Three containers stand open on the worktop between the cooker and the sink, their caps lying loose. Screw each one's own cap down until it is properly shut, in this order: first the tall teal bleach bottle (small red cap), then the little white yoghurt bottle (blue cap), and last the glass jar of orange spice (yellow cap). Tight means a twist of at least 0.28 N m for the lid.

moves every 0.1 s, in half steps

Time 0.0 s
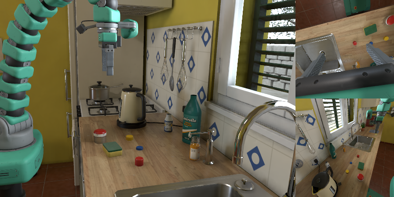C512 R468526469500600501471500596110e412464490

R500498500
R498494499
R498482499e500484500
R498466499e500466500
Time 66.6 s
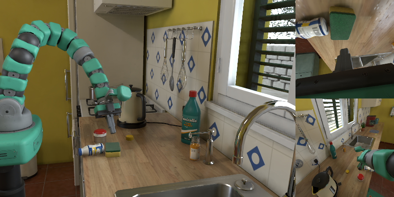C512 R466599518530582451585500553000e408504573

Re488512497
Re486512495
R498496499500502500500e483514496
Re483516496
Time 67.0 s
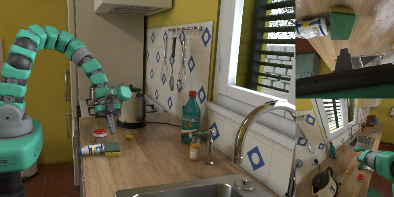C512 R466599518530582451585500552000e404506572

R500498500e483518496
Re483520496
Re483518493
Re483520493
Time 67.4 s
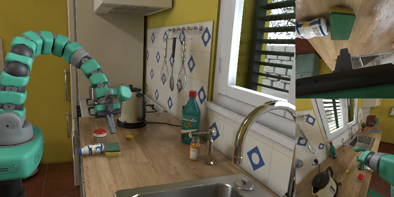C512 R466599518530582451585500552000e401510571

Re483522493
Re483522493
Re483522493
Re485524494
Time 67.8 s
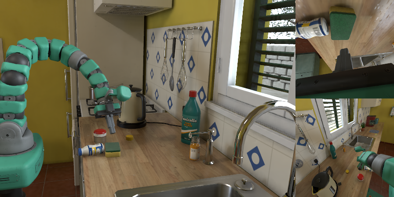C512 R466599518530582451585500552000e397514569

Re485524494
R498500499e487524494
Re487524494
Re487524494
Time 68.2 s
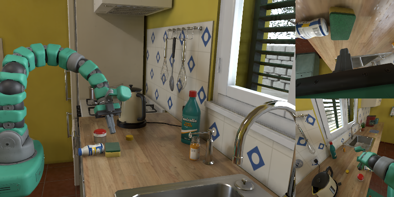C512 R466599518530582451585500552000e394519568

Re487524494
Re489526495
Re489526495
Re492524494
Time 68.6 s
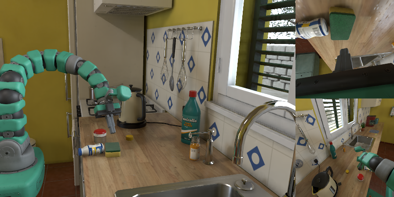C512 R466599518530582451585500553000e391524567

Re492522494
R500498500e492522494
R498500499e492524494
Re495524494
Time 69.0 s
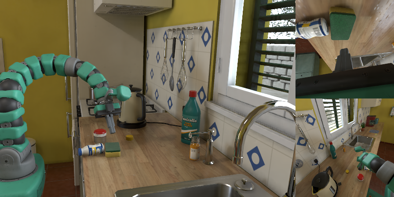C512 R466599518530582451585500553000e389529565

Re495524494
Re495522494
Re495522494
Re496518495
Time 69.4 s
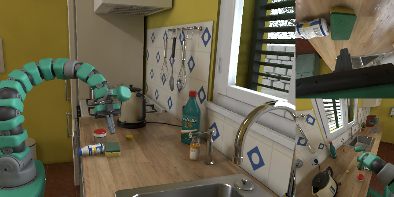C512 R466599518530582451585500553000e387534564

Re498516496
R498500499e498514496
Re497514498
R500500500e498512499
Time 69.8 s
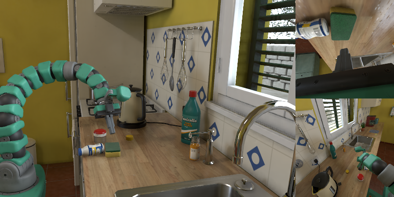C512 R465599518530582451585500553000e387537563

Re501510498
hold
Re499506497
hold
